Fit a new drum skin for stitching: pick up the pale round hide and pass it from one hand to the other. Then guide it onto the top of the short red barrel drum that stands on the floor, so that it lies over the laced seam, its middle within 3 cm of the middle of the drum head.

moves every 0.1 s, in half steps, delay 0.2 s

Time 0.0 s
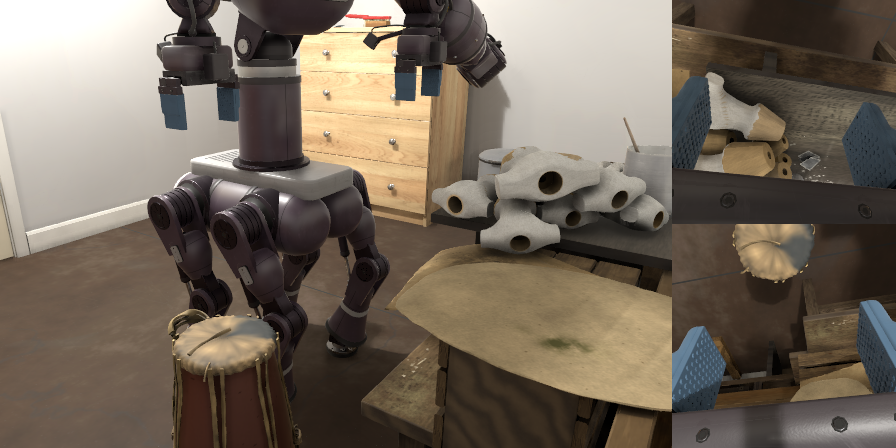C520 R449532456500600499558500581094e378436457 L541527515500600499559501581094e586514581

hold
R500506500e496512505 L500506500
R498518501501500502500e492534513 L498522501501500502500e507522495
R498534501502500503500e491552521 L497538502502500503500e516538488
R502544496e528508485 L498550501502500503500e526546481
R538548480494498492500e608444411 L500556500e532546480
R507558503503498505500e617446406 L502550499e531542478
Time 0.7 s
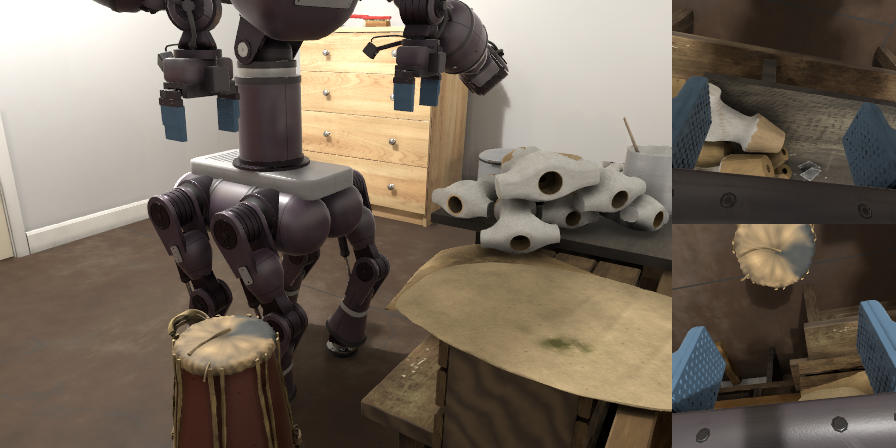C520 R449536456499600501559500581094e377443459 L540532515498600500559501581094e588519580

R465562527514500517500e574494449 L502542499e530542476
R457554526512502516500e538520478 L496534501500500500500e526540474
R474550516510502515500e534530478 L498534501e524540475
R482552513510500515500e534536476 L502540499e524540475
R482548513509500513500e529536479 L502536499499500498500e524538475
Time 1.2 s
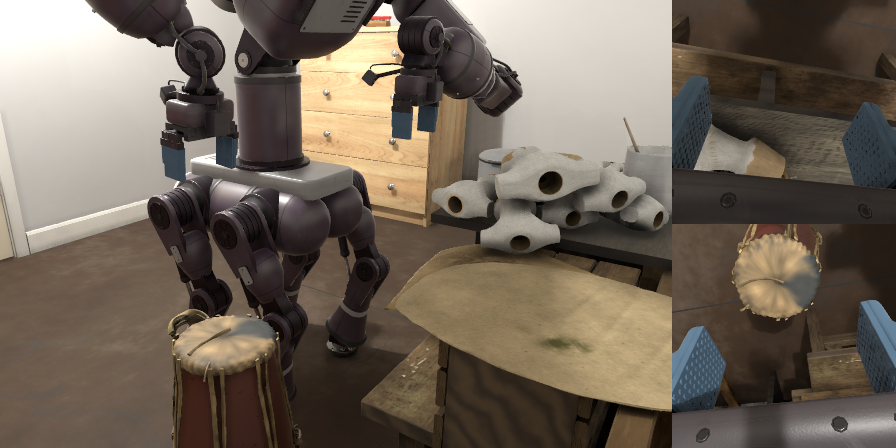C520 R446551458492599506558500581094e398438443 L539545515498600501559501581094e596531574

R482542513508500511500e526534481 L502534499e521536475
R484540512507500510500e526532484 L502532499499500498500e520536476
R485534510506500508500e519528489 L503528498499500498500e517534476
R490520507503500505500e509518499 L503514498499500498500e512526479
L502502499499500498500e505510487
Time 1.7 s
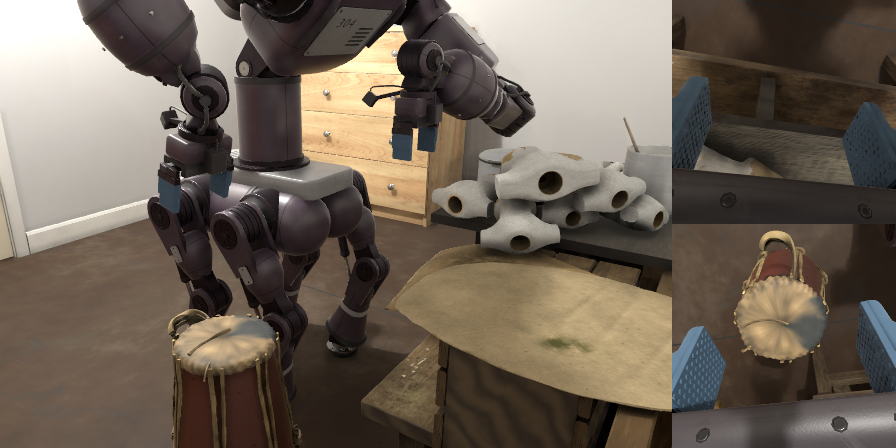C520 R441564462480597514558500581094e406447437 L540556515498600500559501581094e602541567

L500498500
hold
L500504500
hold
R503500490499502498500
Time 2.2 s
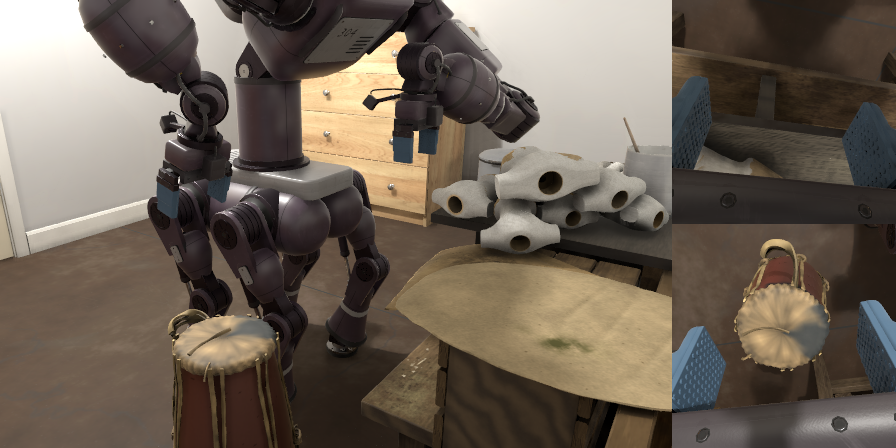C520 R440567463478596516558500581094e407449437 L541557515500600499559501581094e604544564

R512500469500508493500e473502524
R525500445500514486494e451510542
R536498423499518478500e441524552
R544498407499520474490e438540551
R549500404499522471500e449556542
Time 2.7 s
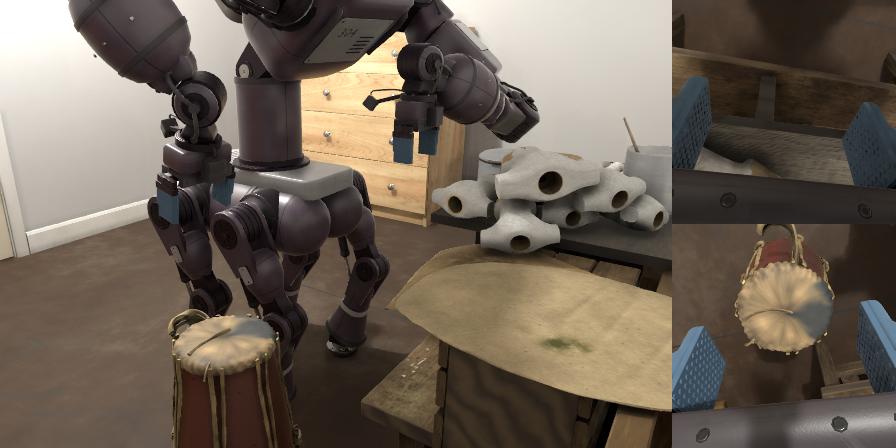C520 R444567454486598517564496577094e402450442 L541557515499600499559501581094e604545565

R550500405501520470486e471550518
R551500407502518469500
R555502409501518467496
R555502412501518467500
R556502413504516468496
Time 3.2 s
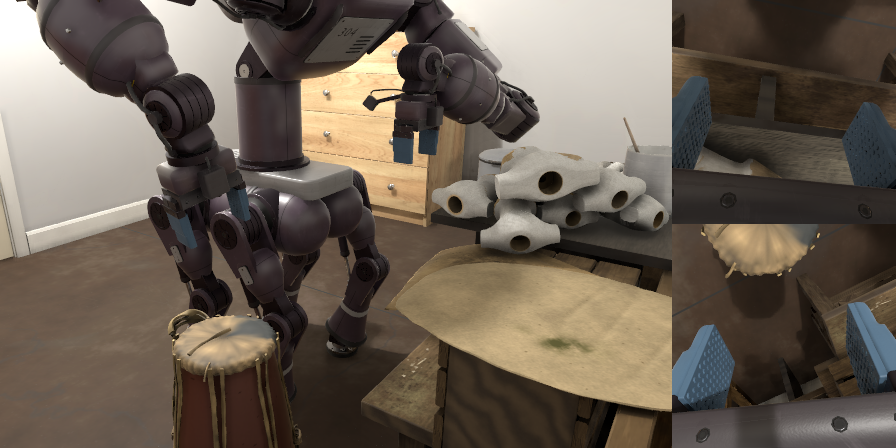C520 R457566428517597517573476563076e392462449 L540557515499600499559501581094e604544565

R557504418506514467500
R559506421506512467496
R560506425506510467500
R559506428507510465496e523582484
R558508434508510467500e529584482
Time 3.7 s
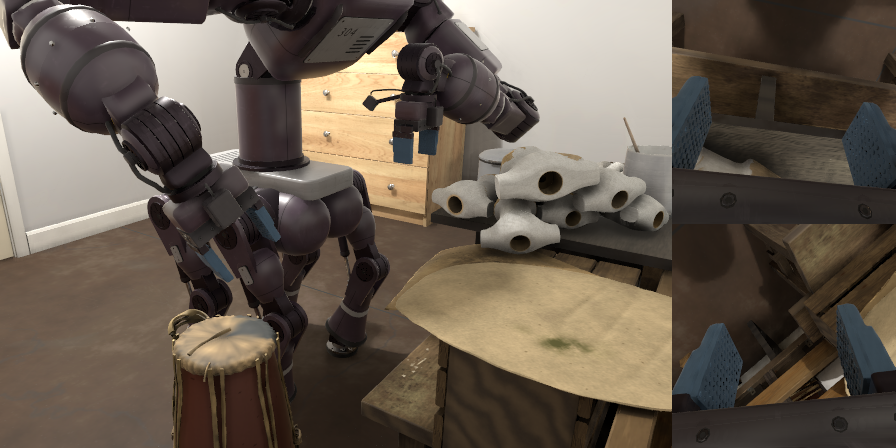C520 R473567405548586518570450552068e393480445 L541557515499600499559501581094e604544565

R560510435510508466495e536588482
R560510440510506466500
R561510444513506466496
R560510450514506468500
R560512453517506468497
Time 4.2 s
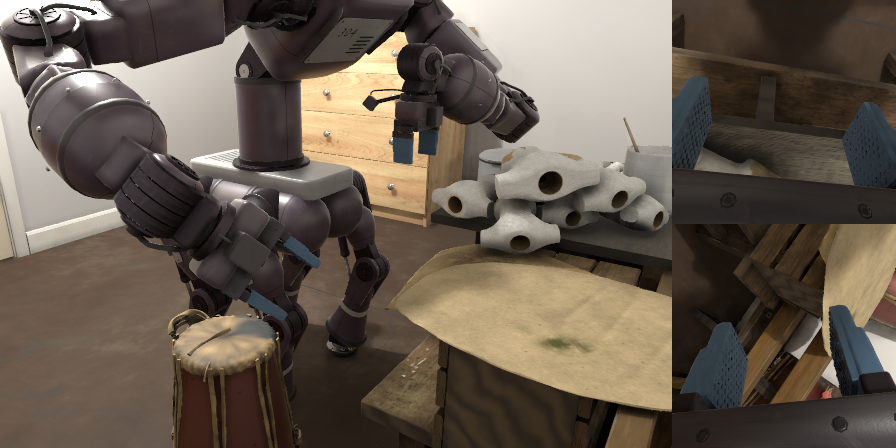C520 R490570388574564521553426541055e402504440 L541557515499600499559501581094e604545565

R560514457518504470500
R560514460518504470500
R558514464520504469500
R558516468521502470500
R558516471522502472500
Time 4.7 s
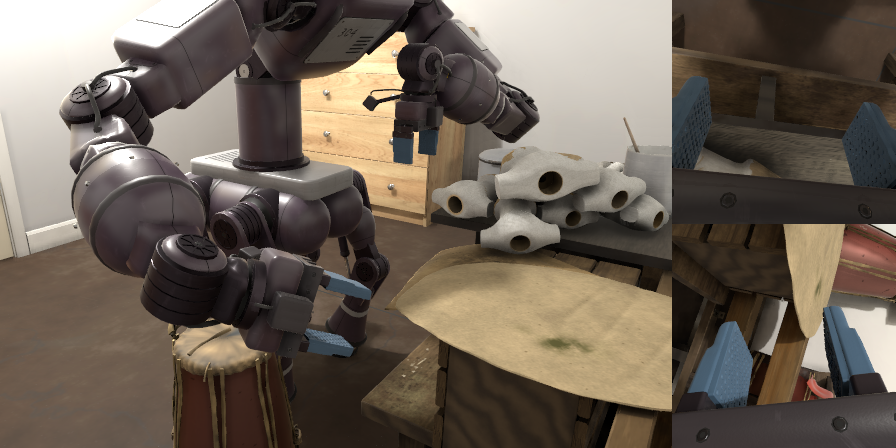C520 R506573376590535526529408525052e421527436 L541557515499600499559501581094e604545565

R555516473521502475503
R548516481519502479500
R540514487517502483500
R527510490513500488495
R517506493509500491500
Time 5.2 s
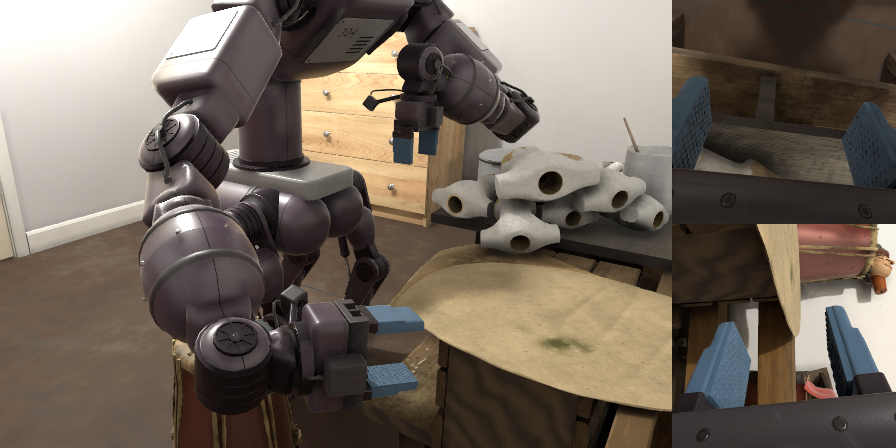C520 R521578369596507529505400505055e448540431 L541557515499600499559501581094e604545565

R508502497
R503502500500500500505
R500500500500500500514
hold
R500500500500500500497
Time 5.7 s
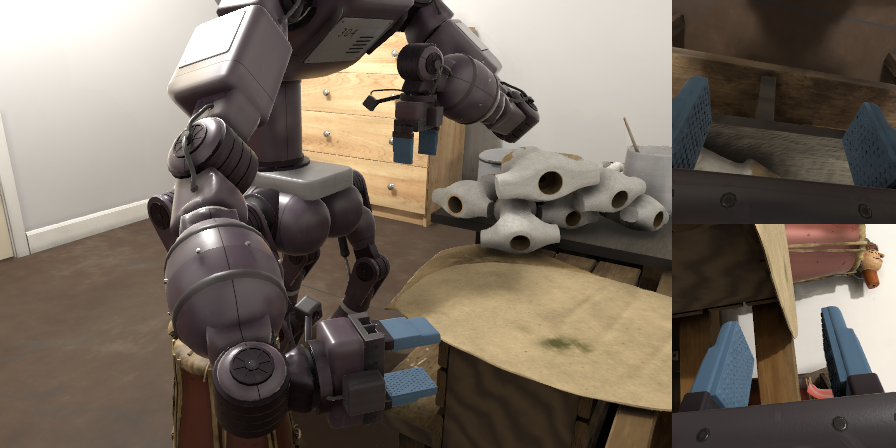C520 R524579368596500529500400500050e458541430 L541557515499600499559501581094e604545565

hold
hold
hold
R525500507501502502492
R550500516500502500481
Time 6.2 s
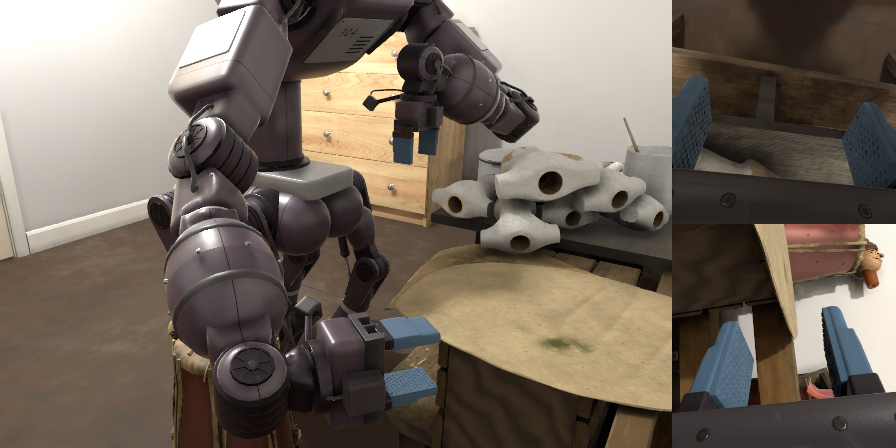C520 R524579368596500529500400500050e458541430 L541557515499600500559501581094e604545565

R558500520
R553500516498500501495
R544500513
R531500510
R515502504
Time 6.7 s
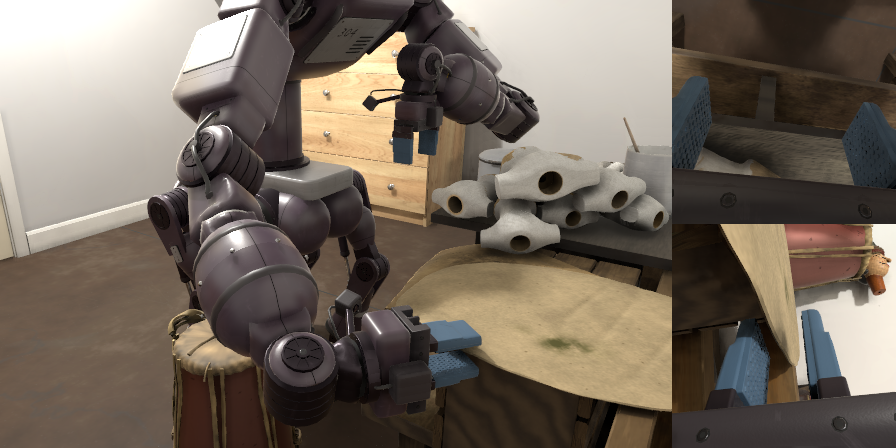C520 R537579372596501528501400500026e460544432 L540557515499600500559501581094e603545565

R504500502
hold
R500500500502500499474
hold
R500500500500500500500
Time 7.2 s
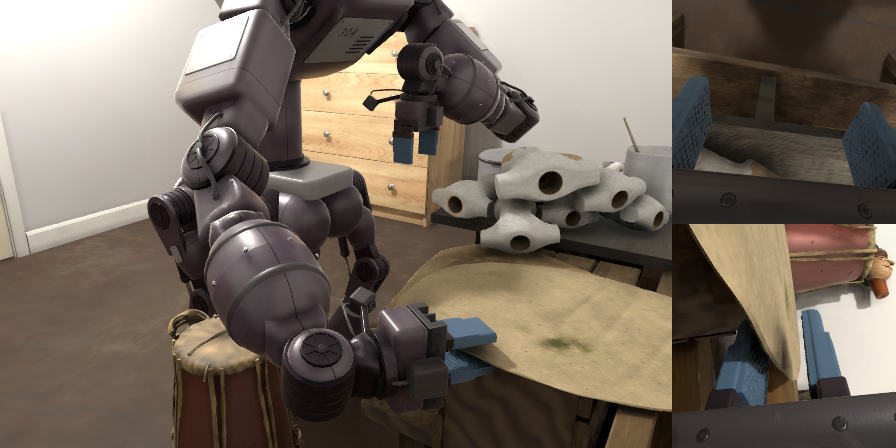C520 R540579373596501528501400500026e461545432 L541557515499600499559501581094e604545565

hold
hold
hold
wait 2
R500480500
R500458500499500498500
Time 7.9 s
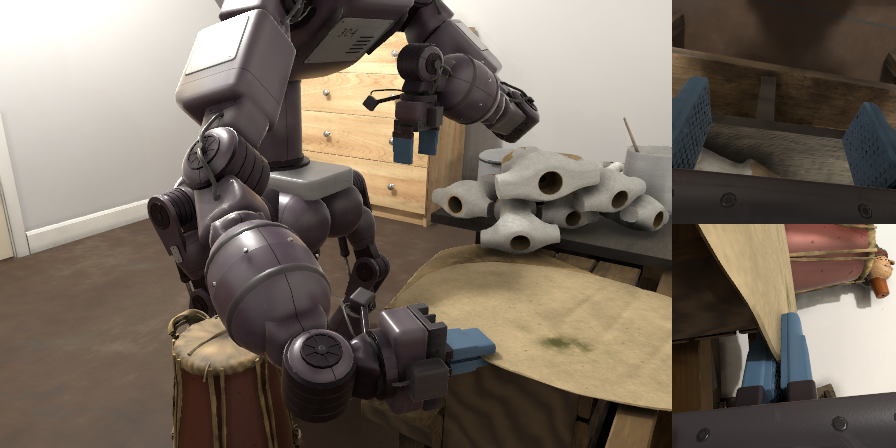C520 R540579373596501528501400500002e462545432 L541557515499600500559501581094e604545565

R495434496
R493426493
R493432490
R493446490
R495470493
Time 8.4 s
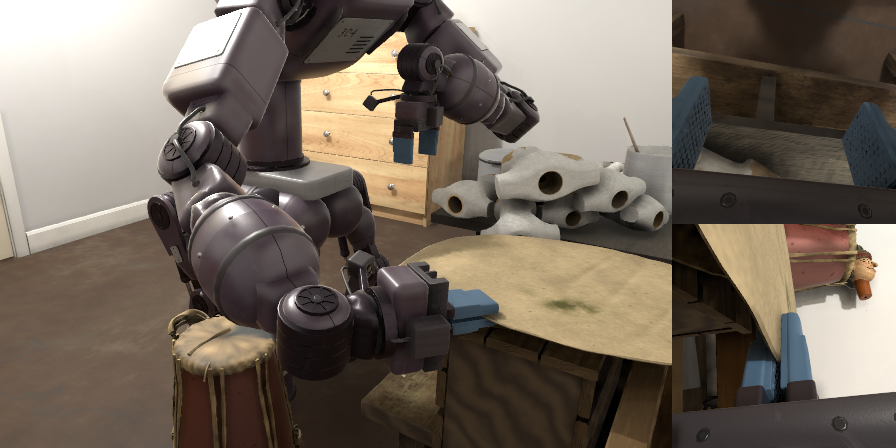C520 R539565372596502528501400501002e454542432 L541557515499600499559501581094e604545565

R497490500
hold
R500498500502500496500
hold
hold
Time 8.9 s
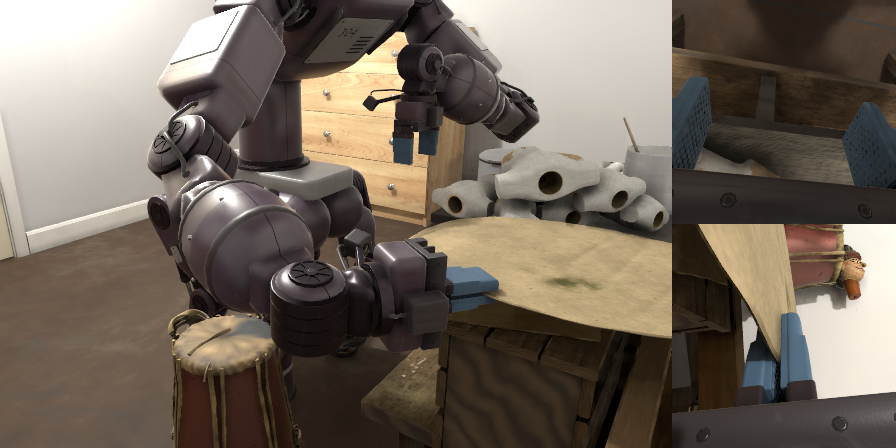C520 R538560371596501528501400501002e451540431 L541557515499600500559501581094e604545565

R491486494502498496500 L498490480492500503497e512482486
R482470488502496496500e500496497 L497480458483500507492e524462475
R471456484503496498500e493490493 L496472439477498512500e532448472
R464448484503496498500e483480490 L495468427473498517495e523458477
R460442482500494497500e478472486 L493464421470498519500e508480484
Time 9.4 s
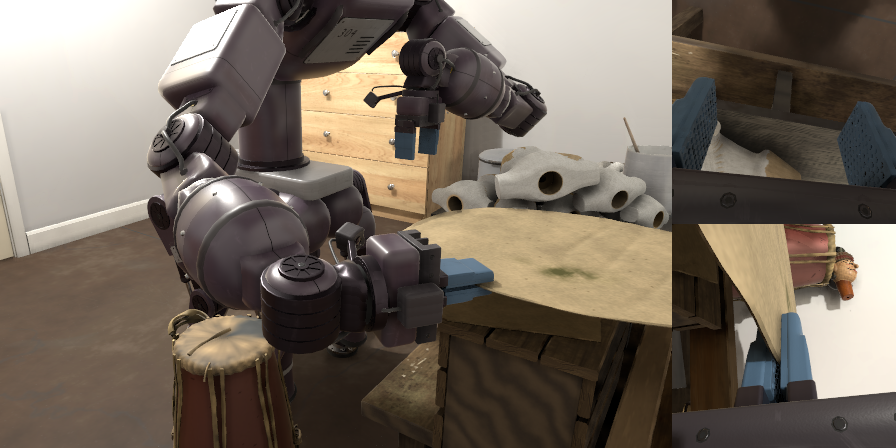C520 R536556369595500530500400500002e451539430 L540554508496600491559509581086e606541562

R460442485500492497500e480472485 L493464424468498518496e499498491
R459444487500492497500e481476491 L493464429468498518500e495504496
R456444490500494497500e485486496 L493464431468498518495e493506500
R455444495502494499500e482486498 L491466435468500518500e491510501
R453446499502492499500e476482497 L492466437468498520495e490514503
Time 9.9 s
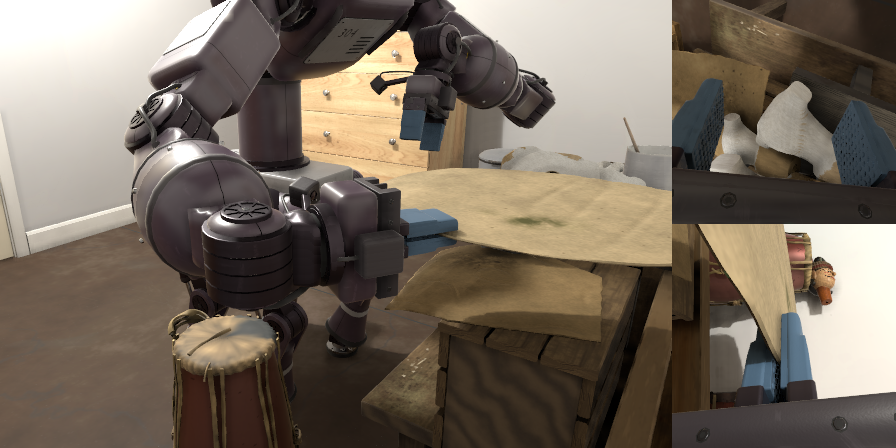C520 R524541365593499536499400500002e446532427 L538545488480591464553541575073e608535557

R451448503502492496500 L493466441468498520500
R450450506502492496500 L493466446470498519496
R448452513502490499500 L493464449470498519500
R447456518502490499500 L494464453470498519495
R447460526500490497500 L496466456470498519500
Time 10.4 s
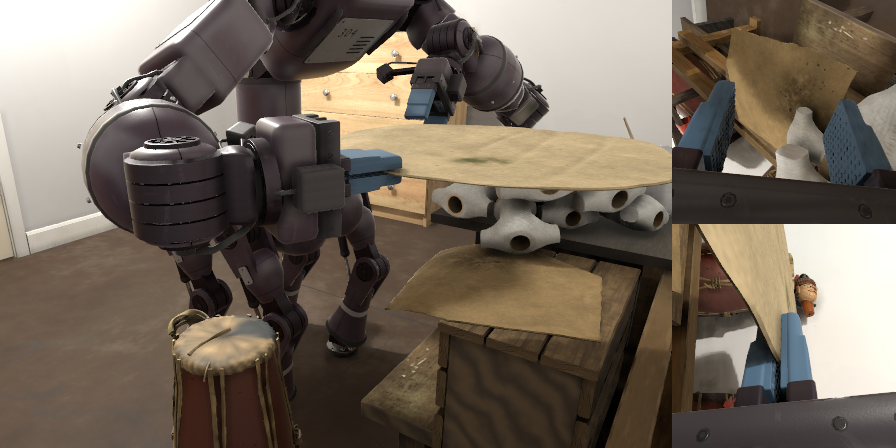C520 R511527365590499544499400499002e439527426 L536535472466572440542569559063e605538557

R446464531500488497500 L494466457470498519496
R446468538502488499500 L492466461470496519500
R447474543502488499500e450490523 L494466465468496520496e477524506
R448480547502488496500 L494466467470498519500e477524509
R450482550502488496500 L496466471470498519500e472526505
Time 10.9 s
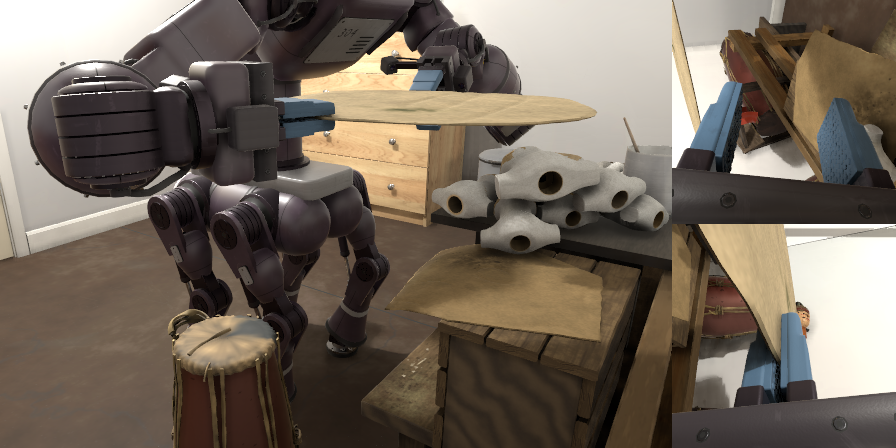C520 R496517374585500553500400500002e427523429 L535525460457545422526589537051e599545559

R451488555502488499500 L494468475470496519500e469528508
R455492554502488499500 L494468477470496519500
R459494549503490498500 L496470481474498519500
R467496543503492498500 L497476485479498515500
R477498533500492497500 L497482490484498512500
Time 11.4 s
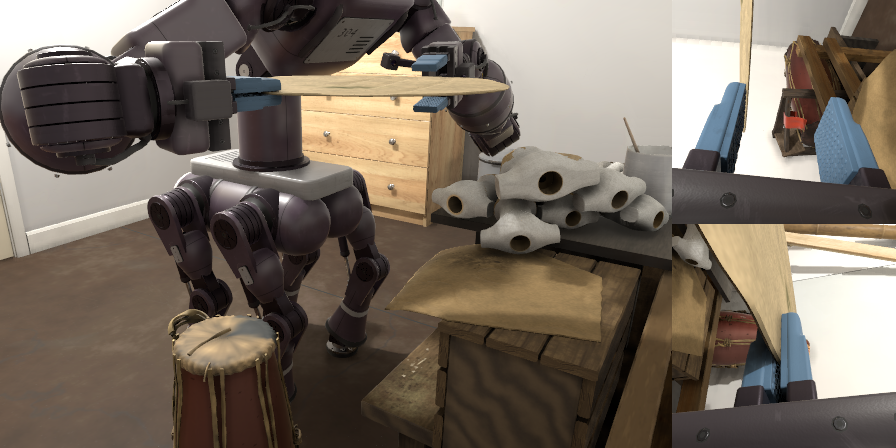C520 R483513388578500562500400500002e415523438 L533516453453514413508599511050e592552560

R485498523 L498486494489498508500
R491500511502498499500 L499492496493498505500
L499496498
hold
R500498500503500498500
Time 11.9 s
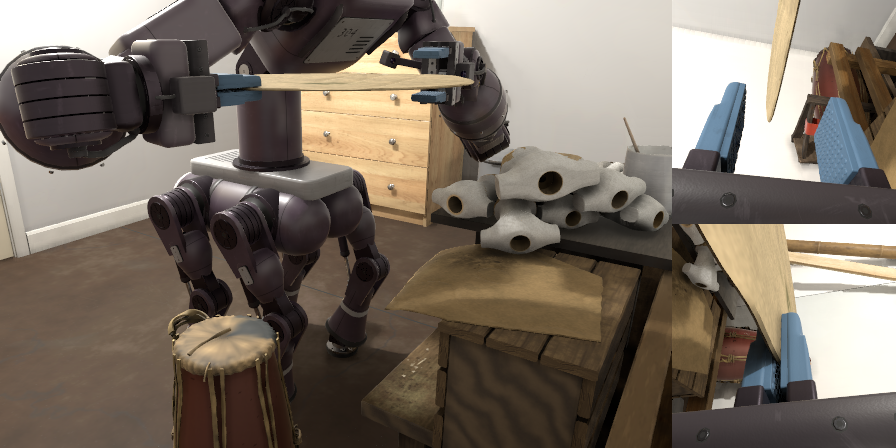C520 R478513394575500566499400500002e409524443 L533512451454500411500600500050e587555560

R500498500
L498500497500500500492
L488498477
L476496456499500498481
L470496448
L474500453502500499494
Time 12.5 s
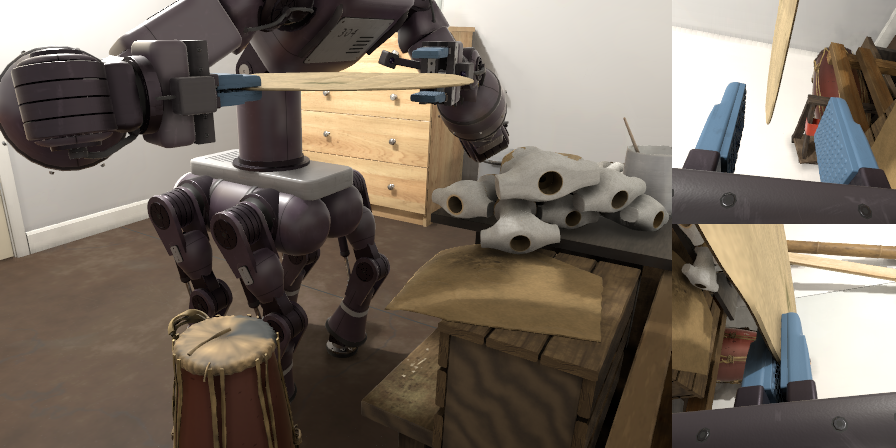C520 R478513394575499566499400500002e409524443 L532512449454500411500600500045e585555558

L479500461e487484465
L485500472500500500500
L492500486
hold
hold
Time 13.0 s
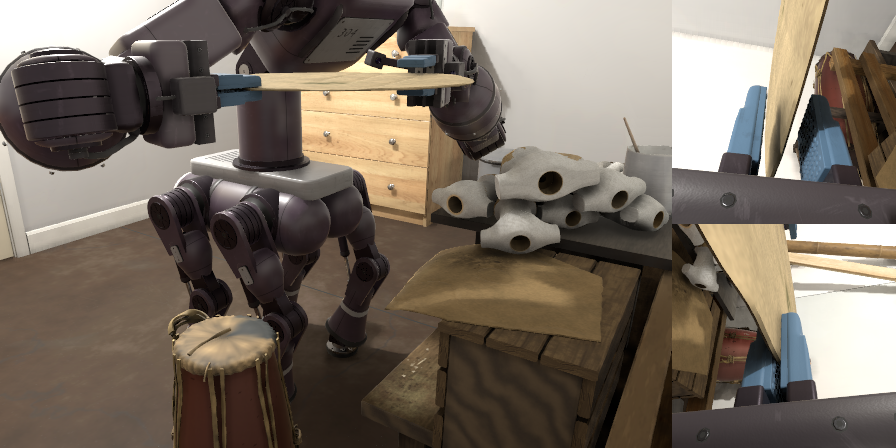C520 R478513394575499566499400500002e410524443 L526512437454500411501600500026e580551548

L500498500500500500474
hold
hold
hold
hold
hold
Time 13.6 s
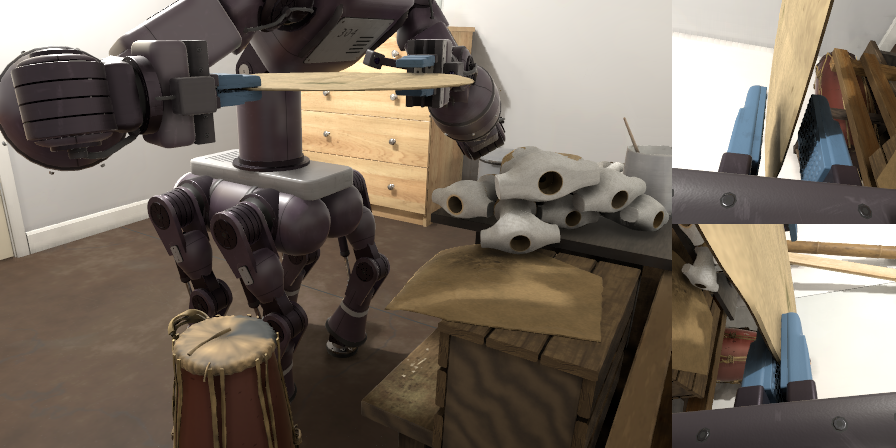C520 R478513394575499566499400500002e409524443 L525512436454500411501600500022e580551547

hold
hold
R500498500500500500540
R500498500500500500540
R500498500502500499540
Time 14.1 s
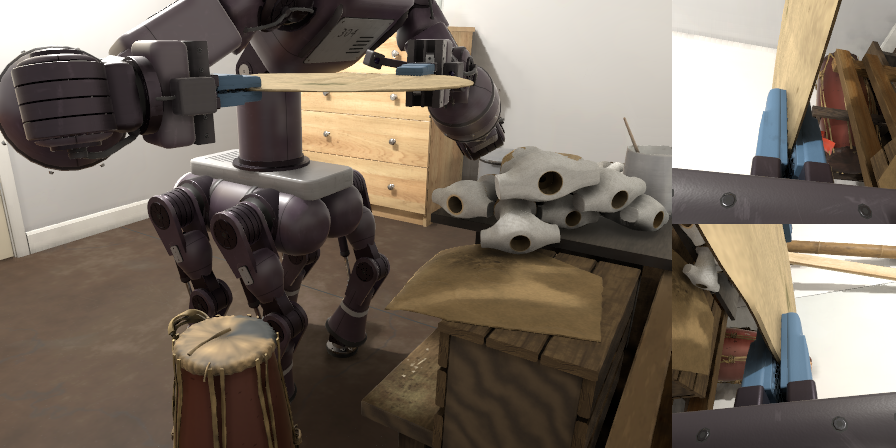C520 R478513394575500566500400500002e409524443 L525512436454499411500600499002e580551548

R500500500502500499540
R500500500502500499531
hold
hold
hold
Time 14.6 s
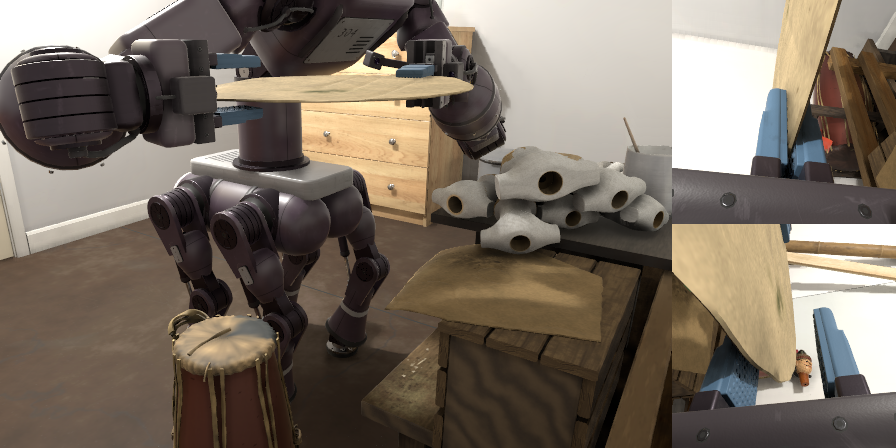C520 R478513394575500566500400500040e409524443 L525512436454502411502600501002e580551547

R496500498 L500500503
R476500480 L493516517
R455500461 L483536532
R441500451 L465560537
R435500450e507468475 L448578537
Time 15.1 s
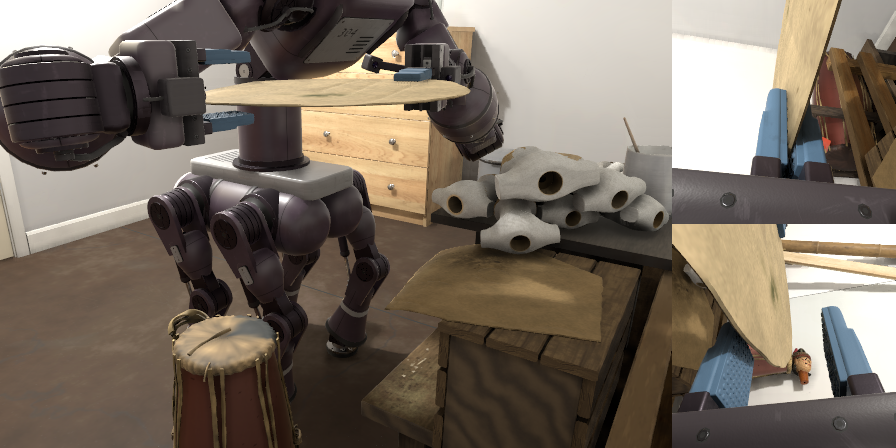C520 R474513391575499566499400499050e410523442 L524515439454501411502600501002e580552549

R441500466e492452479 L437582533500504503500
R453500482e476432487 L435584526500506503500
R467500494e474434494 L437586523498508501500
R477500499e480450497 L438590520498512501500
Re490474500 L441594517500514503500
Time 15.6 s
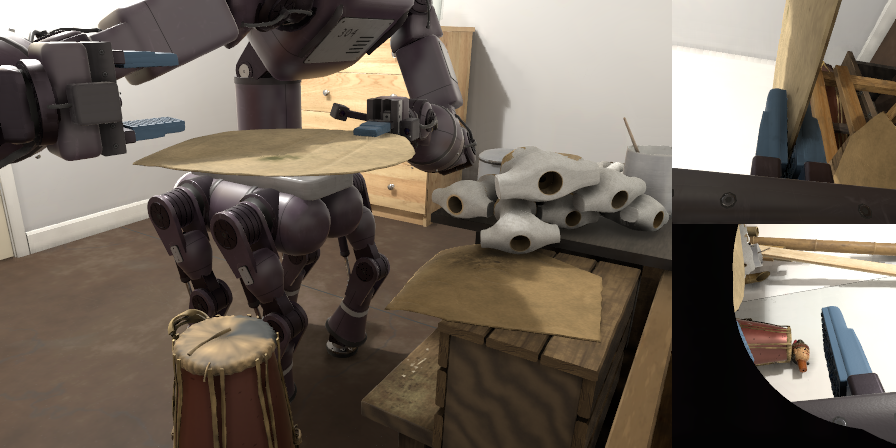C520 R460513382575499566499400499050e409512437 L511534446453501412501600501002e568564561

L443594513501514502500
L447594511502516499500
L453598509502516499500
R500500500 L460602506503516500500
L463604504503514500500
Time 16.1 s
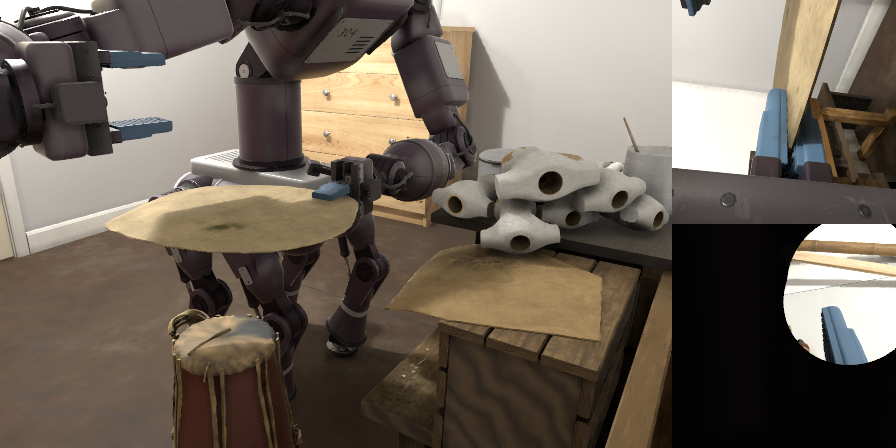C520 R457513382575499566499400499050e406505437 L495560450442502419502600501002e568564561

L476606500502512499500
L484606499502510499500
L495592496502508499500
L499576496
L505556494
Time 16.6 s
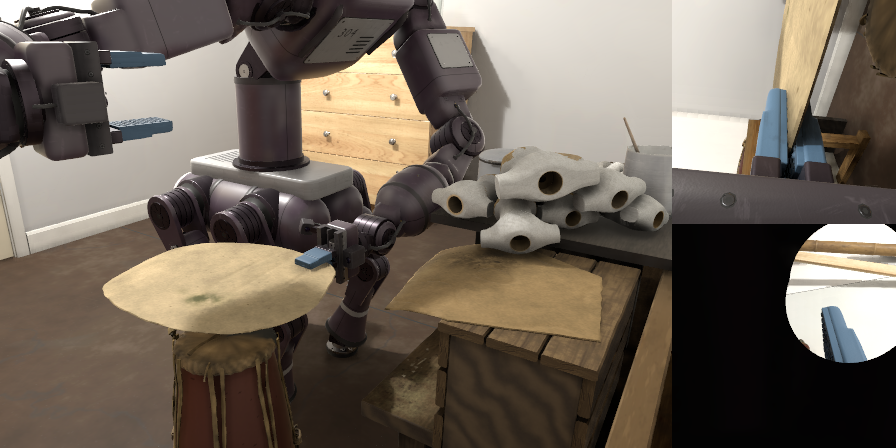C520 R457513382575499566499400499050e406505437 L486591450432504427503600502002e568556548

L505540497501500502500
L503520498
hold
hold
hold
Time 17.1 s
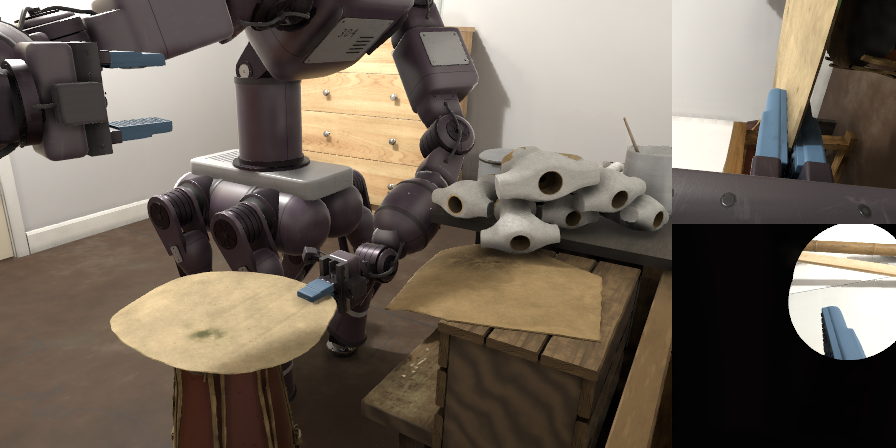C520 R457513382575499566499400499050e406505437 L487603449431505428504600503002e561555543

L499518498499500506500
L497538495
L495542493
L498536497
L499526498
L500518500
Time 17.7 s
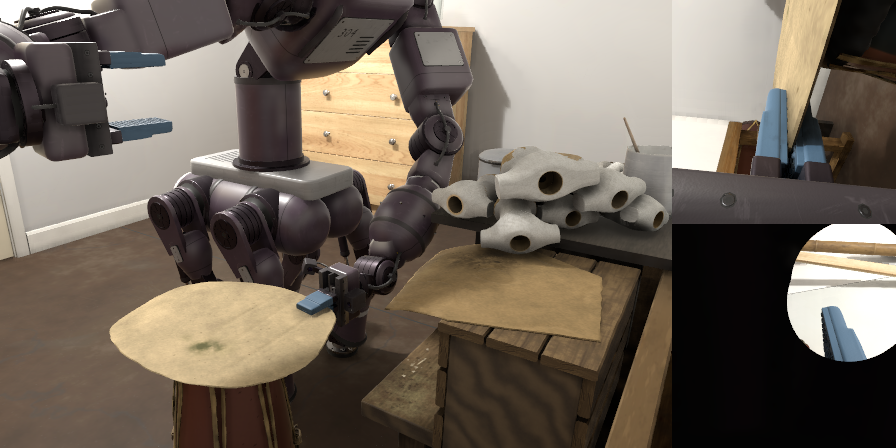C520 R457513382575499566499400499050e406505437 L487610448431504428503600503002e554555540

L500510500
hold
hold
L500504500500500497540
L500504500500500497540
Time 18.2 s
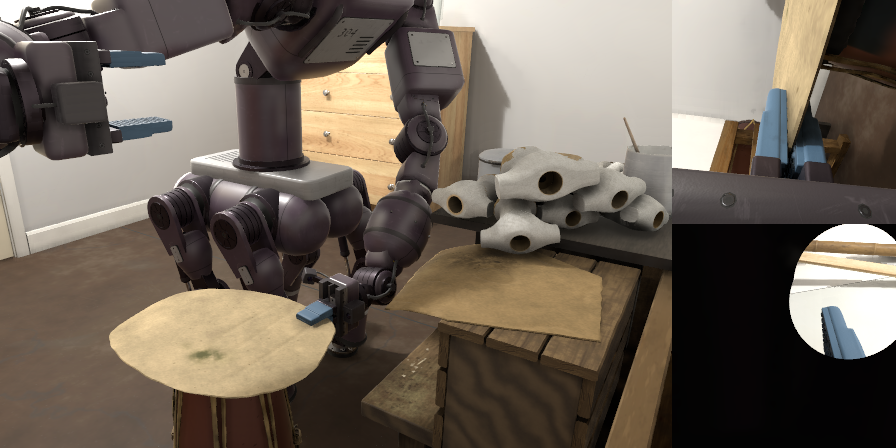C520 R457513382575499566499400499050e406505437 L487614448431502428500600503002e546555540

L500504500500500497540
L500502500499500496540
L500502500499500496540
L502502499500500497540
L502500499502500499533
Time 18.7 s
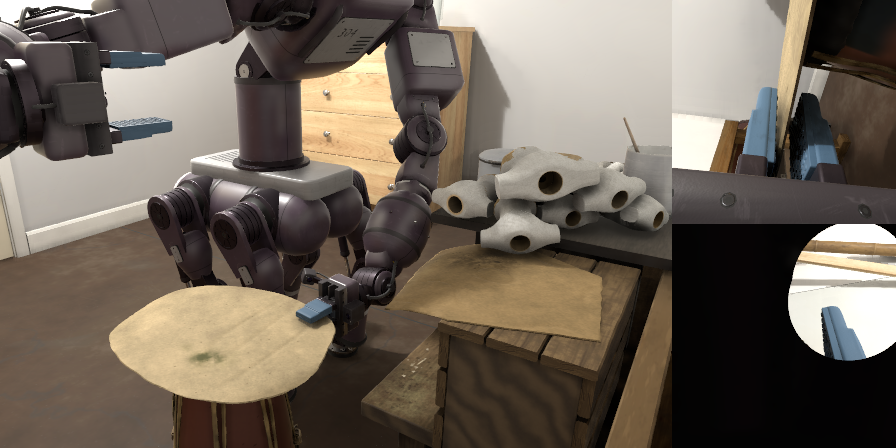C520 R457513382575499566499400499050e406505437 L486614448431502428501600502020e546555540

hold
hold
hold
L502502503
L517502517
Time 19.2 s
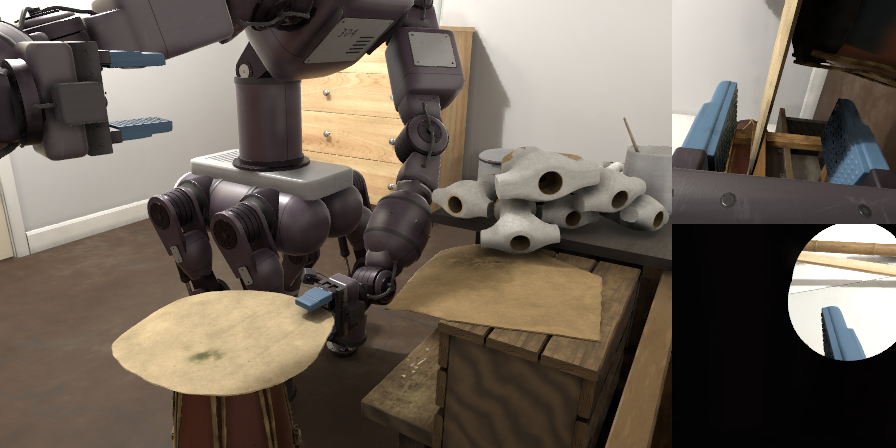C520 R457513382575499566499400499050e406505437 L487614448431503428502600503061e547555540

L533502536
L546500548
L550496553
L546490548
L536484540
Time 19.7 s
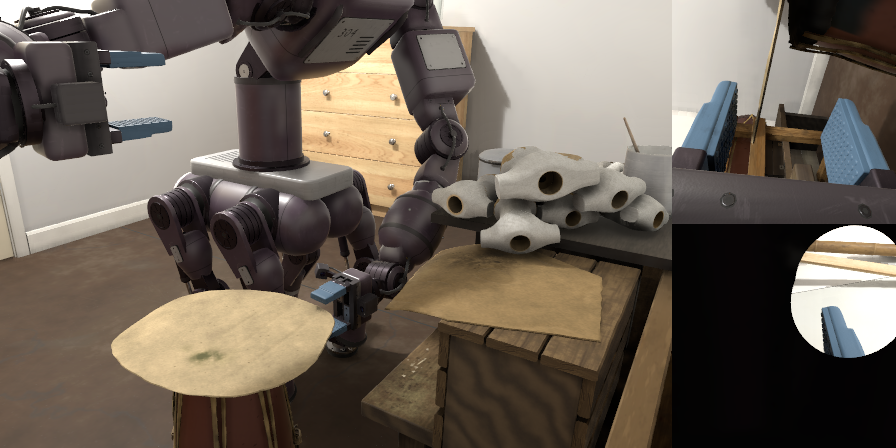C520 R457513382575499566499400499050e406505437 L494614456431504428502600503061e559557546

L525484529
L517486517
hold
hold
hold
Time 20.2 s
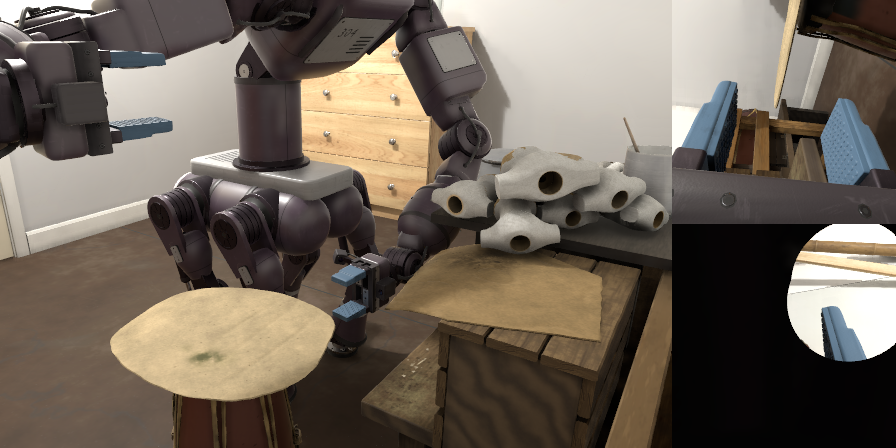C520 R457513382575499566499400499050e406505437 L502610465431503428502600503061e575559555

L500500500
hold
hold
hold
hold
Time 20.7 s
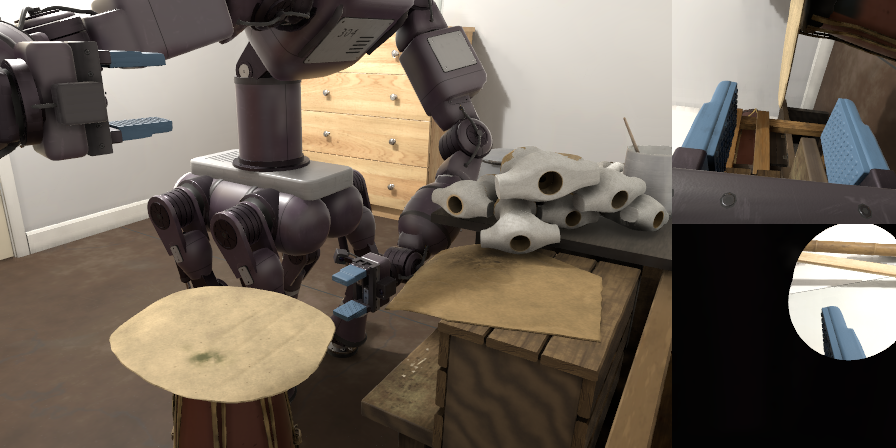C520 R457513382575499566499400499050e406505437 L502610465431503428502600503061e575559556

hold
hold
hold
hold
hold
